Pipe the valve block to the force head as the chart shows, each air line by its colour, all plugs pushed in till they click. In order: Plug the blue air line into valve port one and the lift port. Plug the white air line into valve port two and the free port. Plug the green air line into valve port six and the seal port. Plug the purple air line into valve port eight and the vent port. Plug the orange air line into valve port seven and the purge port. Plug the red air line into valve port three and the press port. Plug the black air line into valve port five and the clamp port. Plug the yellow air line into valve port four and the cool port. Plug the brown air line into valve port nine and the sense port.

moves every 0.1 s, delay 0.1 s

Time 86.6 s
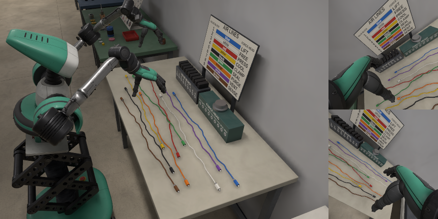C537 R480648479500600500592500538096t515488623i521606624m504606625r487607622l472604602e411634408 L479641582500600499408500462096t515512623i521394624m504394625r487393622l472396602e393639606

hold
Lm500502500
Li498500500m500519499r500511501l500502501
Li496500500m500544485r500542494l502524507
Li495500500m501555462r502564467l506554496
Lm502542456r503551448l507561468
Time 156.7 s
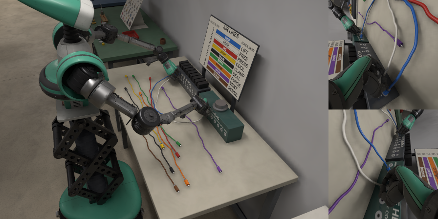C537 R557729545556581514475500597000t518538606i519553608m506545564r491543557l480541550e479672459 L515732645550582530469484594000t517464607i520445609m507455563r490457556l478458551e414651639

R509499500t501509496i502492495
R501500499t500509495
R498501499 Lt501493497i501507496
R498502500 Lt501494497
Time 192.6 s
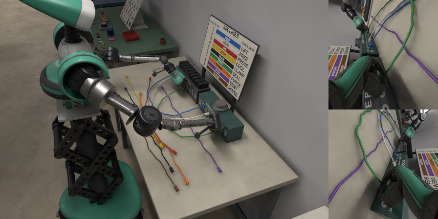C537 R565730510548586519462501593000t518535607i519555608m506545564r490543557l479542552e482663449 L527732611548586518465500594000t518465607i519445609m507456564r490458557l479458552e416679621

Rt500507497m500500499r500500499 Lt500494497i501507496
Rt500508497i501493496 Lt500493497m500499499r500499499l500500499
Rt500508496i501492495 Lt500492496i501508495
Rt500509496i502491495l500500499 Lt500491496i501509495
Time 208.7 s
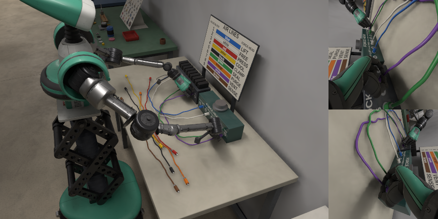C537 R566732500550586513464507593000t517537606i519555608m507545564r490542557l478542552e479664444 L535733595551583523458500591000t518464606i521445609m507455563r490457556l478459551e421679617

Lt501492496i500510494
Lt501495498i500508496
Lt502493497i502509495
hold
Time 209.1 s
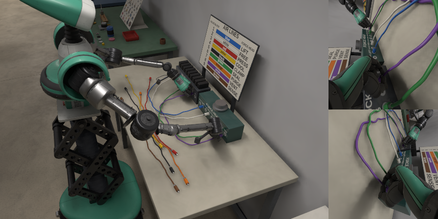C537 R565732500550586513464507593000t517537606i519555608m507545564r490542557l478542552e479664444 L534733595551583523458500591000t517464607i519445609m507455563r490457556l478459551e421679617

Lt501495498i501507496
Lt501494497i501508495
Lt501496498i500506496l501500501
R499499500 Li501506496m500500501
R500498500500502500500 Lt501495498i501507496
R501498500 Li501506496
R503498501 Lr500501501
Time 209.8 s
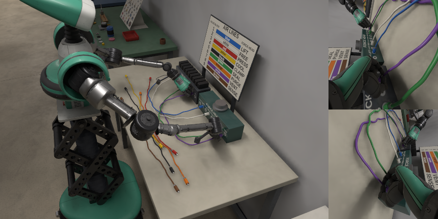C537 R565732500550586512465507593000t517537606i519555608m507545564r490542557l478542552e478664443 L534733595551583523458500591000t516464607i518445610m507455563r490457556l478459551e421679617

R506499503500501500500 Li502507496
R507499503 Lt502494497i502508495r499500500
R508499503 Lt502493497
R508498502i500495497m500500501 Lt501495498i500506496m500500499
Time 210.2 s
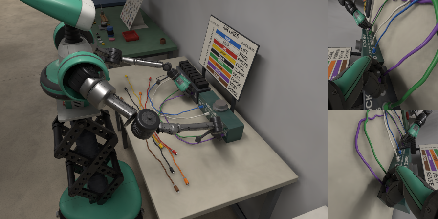C537 R568732501550586512466507594000t518537606i519555608m507545564r490542557l478542552e480664447 L534733595551583523458500591000t517464607i520445610m507455564r490457557l478459552e421679617

Rt500505498i500494497 Li500507496
R505498502t501506497i501494496m500500499r499501499 Lt502494497i501508495r500500499
Rt501507497i502493496l500500499 Lt502493496
Rt501508497i502492496 Lt502492496i502509494l500500499
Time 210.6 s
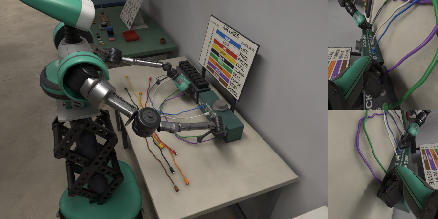C537 R569732501550586512466507594000t518537606i519555608m507545564r490543557l478542552e481664448 L534733595551583523458500591000t516464607i518445610m507455563r489457557l478459552e421679617

Rt500509496i501491495r500500499 Lt502491495i502510493
hold
hold
hold
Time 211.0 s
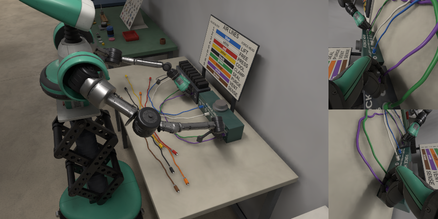C537 R569732501550586512466507594000t518537606i519554608m507545563r490543556l478542551e481664448 L534733595551583523458500591000t516464607i518445610m507455563r490457556l478459551e421679617

R500498501
R496499500
R492500498 Lt502492496i502509494
R489500496t501507497i502493496 Lt501495498i501507496
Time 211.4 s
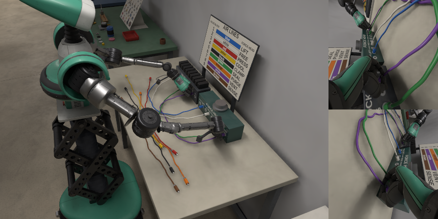C537 R568732501550585512466507594000t517537606i519554608m507545563r490543556l478542551e479664446 L534733595551583523458500591000t516464606i519445609m507455563r490457556l478459551e420679617

R490499497t501508496i502492495 Li501506496l500500501
Rt501505498i501494497 Lm500500501r500500501l501500501
Rt500504499i500496498 Li502507496
R500500500m500500501r500500501l501500501 Lt502494497i502508495
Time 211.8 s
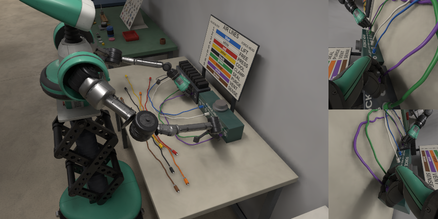C537 R565732500550586512466507594000t518537606i519555608m507545563r490543556l478542551e478664443 L534733595551583523458500591000t516464607i519445609m507455563r490457557l478459551e421679617

Lt502495498i501506496
Ri500495497
Lm500500501
Ll500500501
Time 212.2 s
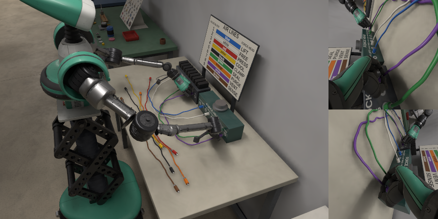C537 R565732500550586512466507594000t517537607i519555609m507545564r490543557l479542552e478664443 L534733595551583523458500591000t517464607i519445609m507455564r490457557l478459552e421679617

hold
R500500500
R501500500500499499500
R503500501
R504500502500499500500
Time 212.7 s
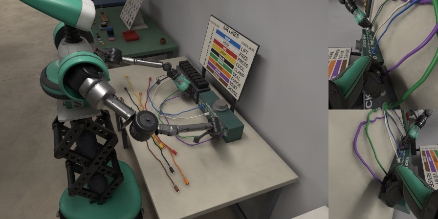C537 R565732500551585512466507594000t517537607i519555609m507545564r490543557l479542552e478665443 L534733595551583523458500591000t517464607i519445609m507455565r490457557l478459552e421679617

R505500503
R506500502
R506499502
R506497501t501505498m500500501
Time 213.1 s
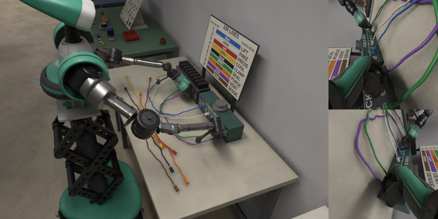C537 R567732501550586513464507593000t517537607i519555609m507545564r490543557l479542552e480665447 L534733595551583523458500591000t517464607i519445609m507455565r490457557l478459552e421679617

R506496502t501506497i501494496m499500500
R506497502i502493496m500500499r500500499 Lt501494497i501507495l501500499
Rt501507497i502492496l500500499 Lt501493497i501508495m500500499r500500499
Rt501508496i502492495 Lt502492496l500500499
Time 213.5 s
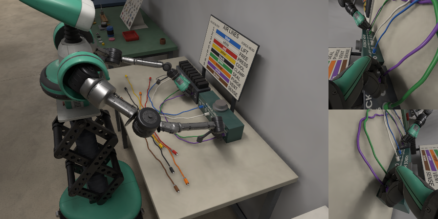C537 R569732501550586513465507593000t518537606i519555608m506545564r490543557l479542552e480664448 L534733595551583523458500591000t516464607i519445609m507455564r490457557l478459552e421679617

R503498501t501509496i501491495 Li502510494
Lt502491495m500500499
hold
hold
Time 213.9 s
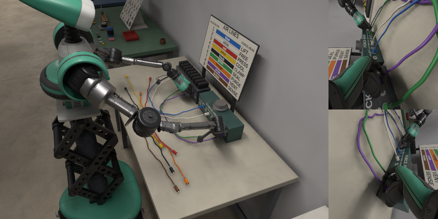C537 R569731501550586513465507593000t519537606i522554608m507545563r490543556l478542551e481664448 L534733595551583523458500591000t516464607i519445610m507455563r490457556l478459551e421679617

R504498502500500499500 Lr500499499
R506498502500500498500
R509497503501500497500
R511496504501500496500
R512496504501500497500
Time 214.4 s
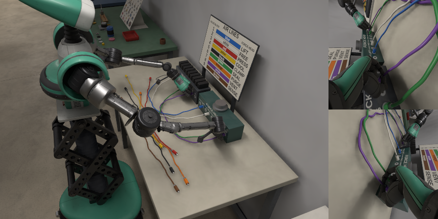C537 R570731501552584513465507593000t519537606i522554608m507545563r490543556l478542551e481665449 L534732595551583523458500591000t516464607i519445610m507455563r490457556l478459551e421679617

R511496503501500498500
hold
hold
R504498501
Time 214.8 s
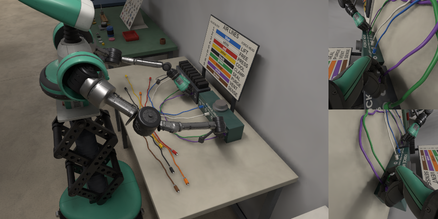C537 R571730502554583514464507593000t520538605i522556608m507545563r490543556l478542551e481665450 L534732595551583523458500591000t516464607i519445610m507455563r490457556l478459551e421679617

R500498501
R497499500
R494500500 Lt502493497i502508495
R495500500 Lt502495498i501506496
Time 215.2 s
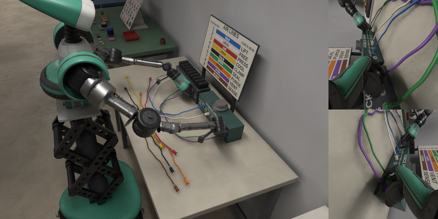C537 R570730502554583514465507593000t519537606i522555609m507545563r490543556l478542551e480665447 L534733595551583523458500591000t516464606i519445610m507455563r490457556l478459551e420679617

Rt499506497i498493496 Lm500500501r500501501
Rt500507496i499492495 Ll501500501
R498500499t500508496 Li501507496
Rt501506497i501494496m500500499 Lt502493497l501500500
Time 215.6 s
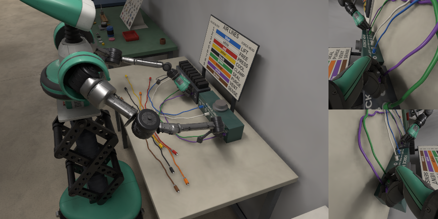C537 R570730502554583514465507593000t517537607i519555609m507545563r490543556l478542551e479665447 L534733595551583523458500591000t516465606i518445609m507455564r490458557l478459552e420679617

Rt501507497i501493496 Li502508495m500500499r500499499
Rt501508496i501492495 Lt502492496i502509494
Rt501509496 Lt502491496i502510494
Rt501509495i501491494 Lt501492497i501508495l500499500
R499499500t501505497i500495496m500500503r500500502l500499501 Lt501496498i500504496m500500502r500501502l500500501
R500498500t501498500i499504498m500499506r500497504l501499503 L499498500t501502499i499496498m500501507r500501503l500501503
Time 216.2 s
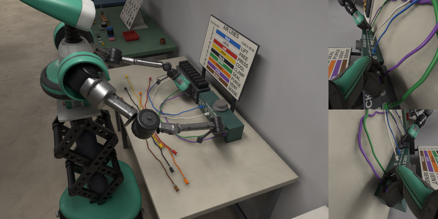C537 R570730502554583514465507593000t517537607i519555609m507545562r490543556l478542551e479665446 L534733595551583523458500591000t517464606i519445609m507455563r490457556l478458551e420679617

R500497500t501493501i499509499m500497509r500498506l501498507 Lt501506501i499491498m500500508r500502508l500501505
R499496500t501491502i499510499m500499505r500499504l500499505 L499497500t501507501i499490499m500501505r500502507l500501504
R497492499500500499500i499508500r500500503 L499497499i499493500m500500502
R493487497501501498500t500497499i499506500m500501504r500500502l500500502e494493481 L498495499m499500504r500501503l500500502
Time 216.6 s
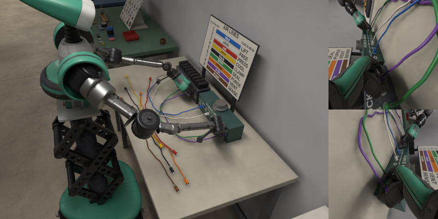C537 R570730502554583514465507593006t518531607i518561607m507542570r490540562l479540557e479665446 L534732595551583523458501591008t517469607i518437607m507456570r490459563l478460556e420679617

R484485492504505496500i500502500r500500502 L492490497500499500500
R475486488507510495500i500499500r500500502 L484486495501496499500m500500503l500500502
R471490482507514494500r500500502l500500501 L473487493501492499500i500501500l501501502
R473493478504516494500 L465489493501488499500
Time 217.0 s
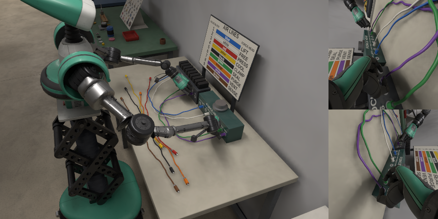C537 R564724499559580514472504596012t518528607i518567607m507543574r490541564l478540558e473662433 L531728594551582525456500590011t517471607i517434608m506456574r490460566l478460558e417679620

R477498476502518495500 L464494498501486498500
R481501476501519496500l501499501 L468499503501485498500
R485502478500516497500 L473502505501486499500
R488502482500513498500 L478501505501488499500
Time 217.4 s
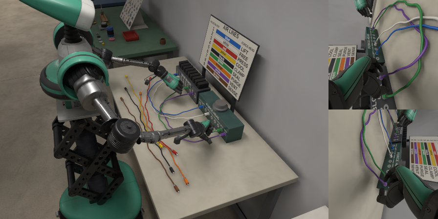C537 R553723487567574499500501600011t518528606i518565607m507543574r490540566l479539560e461651416 L515725594546580537438500578011t517472607i518435608m506457574r490460566l479461559e400684624

R489502484500512498500 L481502506501489500500
R489501483500513498500 L480502506501489500500
R488501482500514498500 L479502506501489499500
R488501481499515497500 L477502506501488499500e480506498
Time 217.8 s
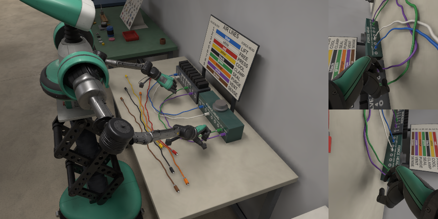C537 R548724480568573488518500598011t518528606i518565607m507543574r490540566l479539560e455650412 L507726596540580545426500567011t517472607i518435608m506457574r490460566l479461559e392687623

R486501478499517497500e478507491 L474502506501487499500e478506496
R484502476499519497500 L471502508501485499500
R482502474498519496500 L469503508501484500500
R482502474498520496500 L469503508502483500500
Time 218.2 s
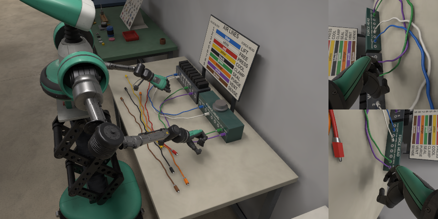C537 R542725470565570471541500591011t518528606i518565607m507543574r490540566l479539560e446652408 L495727599532578553414501551011t517472607i518435608m506457574r490460566l479461559e381690621

R482502473498520497500 L469503508502483500500
R482503473499520499500 L469503509502483500500
R482504474500520500500 L469504509501484501500
R482504474501520502500 L469505508499484501500
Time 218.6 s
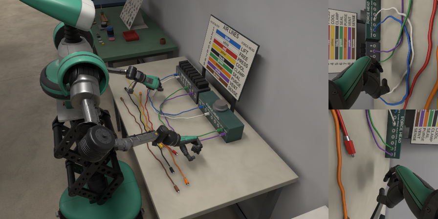C537 R534725458556568453564499576011t518528606i518565607m507543574r490540566l479539560e440652406 L481728603519577561404501529011t517472607i518435608m506457574r490460566l479461559e372692617

R482505475503519504500 L470505508498484501500
R483506476505518505500 L470505508497484501500
R484506477508517506500 L471506508495485501500
R486505479510516507500 L473507507493485501500
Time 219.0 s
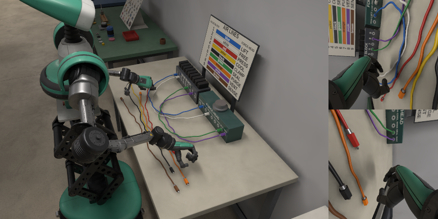C537 R527728448539574445582499557011t518528606i518565607m507543574r490540566l479539560e435652405 L468730606505580560400501507011t517472607i518435608m506457574r490460566l479461559e363692613

R487505480510514506500 L475506507493487501500
R488504482509513505500 L478505506494489501500e485495499
R490503486507510504500 L484504505495492500500
R494502491505507503500 L490503503497494500500
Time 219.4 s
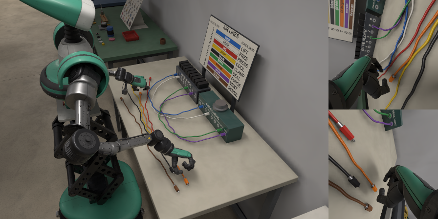C537 R521730440522584451592500539011t518528606i518565607m507543574r490540566l479539560e428653404 L457732609495585552401500489011t517472607i518435608m506457574r490460566l479461559e356690612

R497502496 L495502502
R500500499501501500500 L498500500499499500500
hold
hold
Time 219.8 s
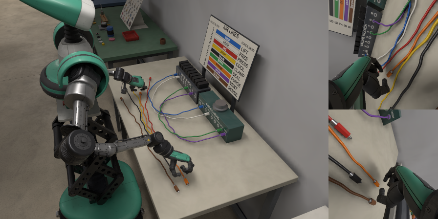C537 R520731438518586453593500536011t518528606i518565607m507543574r490540566l479539560e427654404 L455733609493587550401501485011t517472607i518435608m506457574r490460566l479461559e355690612

hold
L505500490500503501500t499504499i499496500
L509501481500506501500t500498499i500501500
L511503476500507500500t500496499i500503499r500500499
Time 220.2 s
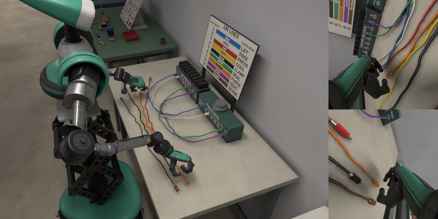C537 R520731438518586453593500536011t518528606i518565607m507543574r490540566l479539560e427654404 L457733605494587550401500489014t517473606i517433608m506456574r490460566l479461559e357692611

L510507478500506500500t500498500i500502500r500499500
L506513486500504500500t500499500i500501500
L502517495t501497499i501504499m500500498r500500498l500500499
L500518500t500501500i500501500m499500500r500501500l500501500
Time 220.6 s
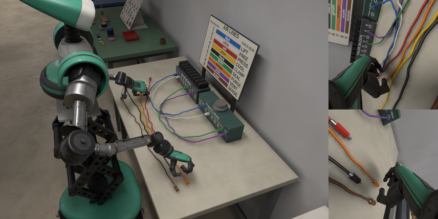C537 R520731438518586453593500536011t518528606i518565607m507543574r490540566l479539560e427654404 L460738599497586550400499495008t517469606i518436607m507456574r490459566l479461559e359694608

L500516500t500501500m500500501
L500510500m500500501r500500501l500500501
hold
Lt502500502i500499500
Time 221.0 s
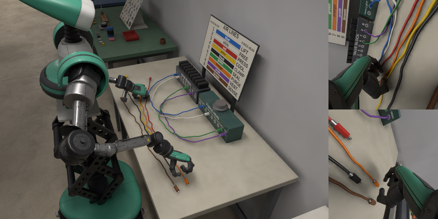C537 R520731438518586453593499536011t518528606i518565607m507543574r490540566l479539560e427654404 L460742599497587550400500495008t516469605i518436608m506457574r490460566l478461560e359694607

R500500501 L500503501
Lt502501502i500503500
Li500505500
hold
Li501505500
Li501505500
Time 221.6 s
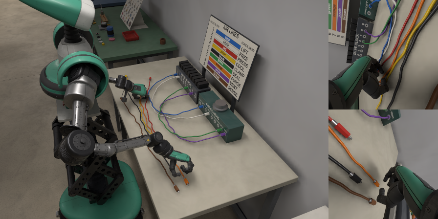C537 R519731438518586453593499536011t518528606i518565607m507543574r490540566l479539560e427654404 L460742599497587550400499495006t516469605i518441608m506457574r490460566l478461560e359694607

Li501505500
Li500505500
Li500505500
Li500505499
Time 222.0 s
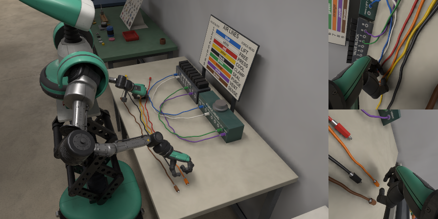C537 R519731438518586453593500536011t518528606i518565607m507543574r490540566l479539560e427654404 L460742599497587550400499495003t516469605i519447608m506457574r490460566l478461560e359694607

Li501505499
Lt501500501i500501499
Lt502497500i501502498m500500499r500500499l500500499
Lt502500501i500501499m500500501r499500500l501500500
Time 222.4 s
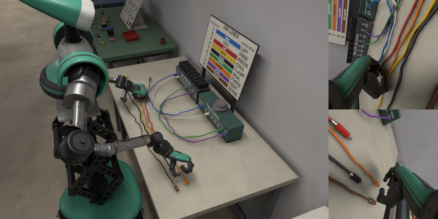C537 R519731438518586453593499536011t518528606i518565607m507543574r490540566l479539560e427654404 L460742599497587550400499495000t516468605i520450607m506457574r490460566l478461560e359694607

Lt502498500i501504498m500500499r500500499l500500499
Lt502496499i501507496m500500497r500500497l501500497
Lt502494498i501508495
Lt502494498i501508495m500500497r500500497
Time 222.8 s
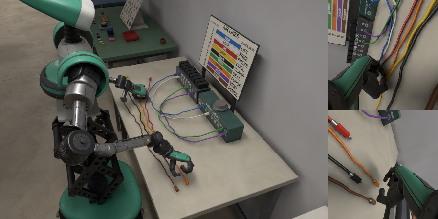C537 R519731438518586453593499536011t518528606i518565607m507543574r490540566l479539560e427654404 L460742599497587550400499495000t516466605i520451607m506457571r490460563l479461557e359694607

Lt502494498i501509494m500500497r500500497l501500498
Lm500500497l500500498
Lt503494497i502510493m500500497r500500497l500500498
Lm500500497r500500497l500500498
L500502501m500500497l500499498
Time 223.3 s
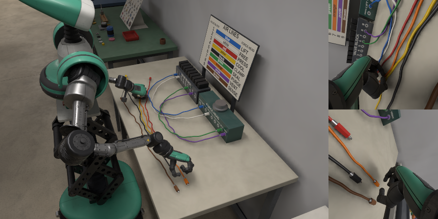C537 R519731438518586453593499536011t518528606i518565607m507543574r490540566l479539560e426654404 L460742599497587550400499495000t515465606i519450608m506456567r490460560l479461554e359694607

L498495500m500500497r500499498l500499498
L495489498
L487489492m500499498l500499499
L478495486r499499499l500499499
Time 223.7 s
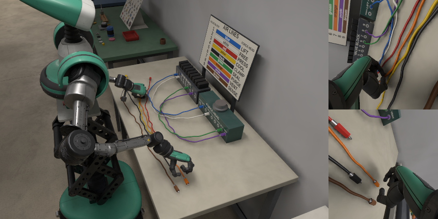C537 R520731438518586453593500536011t518528606i518565607m507543574r490540566l479539560e427654404 L459739598497587550400500495000t515465606i519450608m507456564r490460558l479460552e357693607

L474499482m500499499e483494499
L474500481r500499499l500499499
L475501483r500498499
L478502485
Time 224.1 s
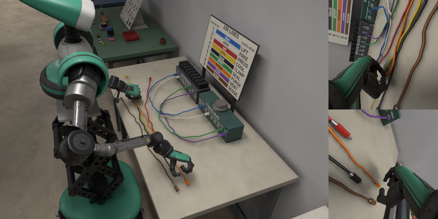C537 R519731438518586453593500536011t518528606i518565607m507543574r490540566l479539560e426654404 L449739592498587550400500496000t515465606i519450608m507455563r490459557l478459551e351691607

L485506490
L493509495
L497508498
hold
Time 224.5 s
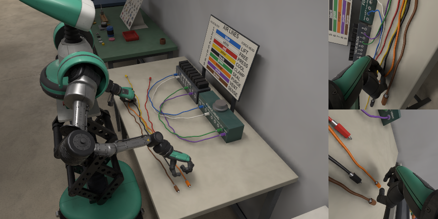C537 R519731438518586453593500536011t518528606i518565607m507543574r490540566l479539560e426654404 L443741587498586550400500496000t515465606i519450608m507455563r490457556l478458551e347690605

hold
hold
Lt503495497i502507494m500500501l500500501
Lt502502501i500496498m500502503r500502503l501502502
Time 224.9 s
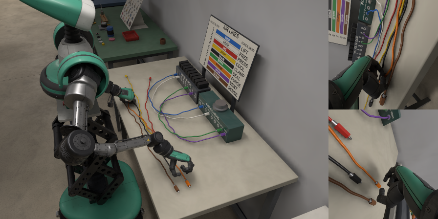C537 R520731438518586453593500536011t518528606i518565607m507543574r490540566l479539560e426654404 L443742587497586550400500496000t515465606i519450608m507455563r490457556l478458551e347690605

Lt502510501i498482500m500500506r500502507l501501505
Lt501513501i498482500m500501506r500502505l500502505
Lt500511500i498482501r500501503l500501503
Lt500507500m500500506r500500502l500500502
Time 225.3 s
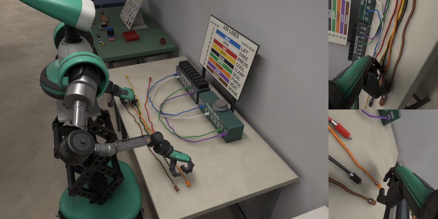C537 R520731438518586453593500536011t518528606i518565607m507543574r490540566l479539560e426654404 L443742587497586550400500496017t517476606i517432608m507457570r490460562l478460556e347690605

Lt500503500r500500502l500500502
Li500499500r500500502
Lr500500502l500500502
L500499500r500500502l501500501
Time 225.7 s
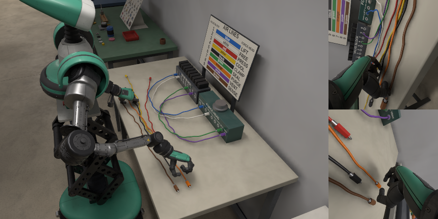C537 R520731438518586453593500536011t518528606i518565607m507543574r490540566l479539560e426654404 L443742587497586550400500496022t517479606i517428608m507456574r490460564l478460558e347690605

hold
L500499500t500499500r500500501l501501501
L500499500
L500498500
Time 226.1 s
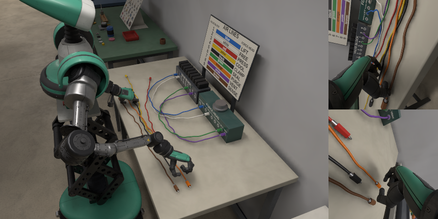C537 R520731438518586453593500536011t518528606i518565607m507543574r490540566l479539560e426654404 L443741587497586550400500496022t517478606i517428608m507456574r490460566l479461560e347690605

L500492501
L500484502
L498481510500498500500t500495500i500505500
L496484524500495500500
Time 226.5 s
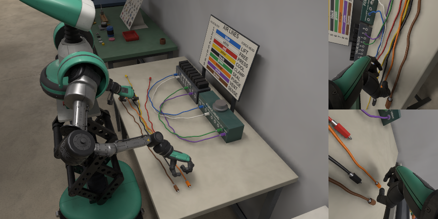C537 R520731438518586453593500536011t518528606i518565607m507543574r490540566l479539560e426654404 L442736588497586550400500495020t517477606i517429608m507456574r490460566l479461560e346689606

L495490530500494500500i500505500
L496495526500495500500i500504500
L497498516500497500500t500499500
L499499507t500498500
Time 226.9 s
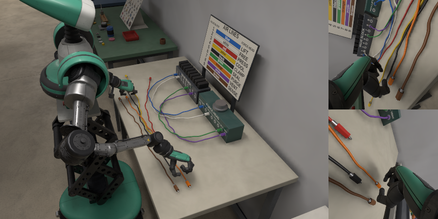C537 R520731438518586453593500536011t518528606i518565607m507543574r490540566l479539560e426654404 L440733599494587549401500488013t517473606i517435608m507456574r490460566l479461560e344684611

Lt500501499i500502499
Lt501498499i501504499m500500498r500500499l500500499
Lt500501500i500501500m499500500r499500500l500499500
Lt500497499i500502499m500500499r500500499l500500499
